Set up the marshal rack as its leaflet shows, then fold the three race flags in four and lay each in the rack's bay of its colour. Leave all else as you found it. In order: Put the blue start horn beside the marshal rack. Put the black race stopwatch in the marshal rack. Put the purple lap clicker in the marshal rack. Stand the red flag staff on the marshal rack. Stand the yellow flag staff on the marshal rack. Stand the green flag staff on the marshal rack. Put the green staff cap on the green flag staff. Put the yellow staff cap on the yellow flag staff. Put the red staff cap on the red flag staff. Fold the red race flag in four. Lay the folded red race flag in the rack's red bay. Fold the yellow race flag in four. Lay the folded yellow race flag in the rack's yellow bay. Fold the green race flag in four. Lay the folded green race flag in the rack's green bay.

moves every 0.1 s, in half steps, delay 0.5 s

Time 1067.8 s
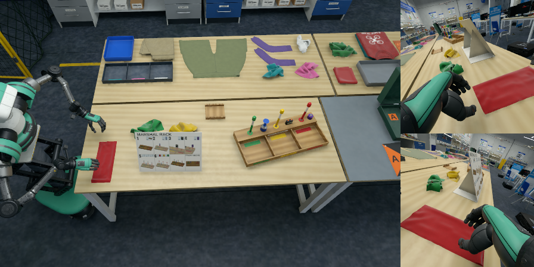C558 R326906448509592537599489504040t515519625i521574626m504575626r488575622l472577610e241875363 L322906510512589457401512496041t515481624i521425626m504425626r488425622l472422610e242859599

R498498498
hold
R500500500
B500497502
B499493506
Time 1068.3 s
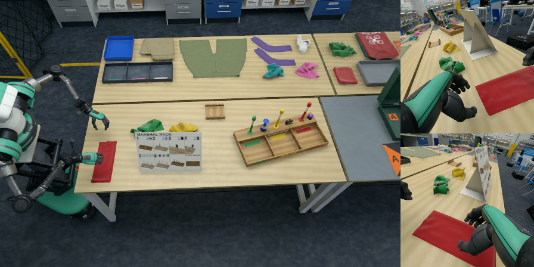C558 R329903457498591542600500505048t515515625i521578626m504578626r488579622l472581610e252881372 L327903512502591458400500496047t515484624i521422626m504422626r488422622l473419610e246856598

B498488509
B497485512
B497481514
B496478518
B496474521
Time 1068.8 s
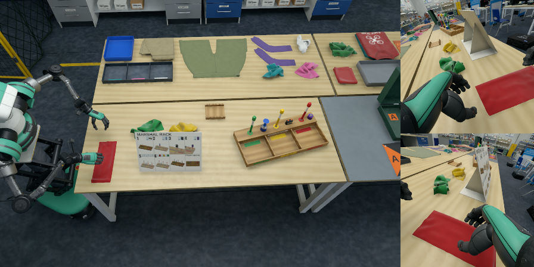C558 R329903457498591542600500505048t515515625i521578626m504579625r488579622l472581610e252881372 L326903512502590457400500495048t515485624i521422626m504422626r488422622l473419610e246856598

B495470524
B495466526
B494463529
B494460531
B494457534
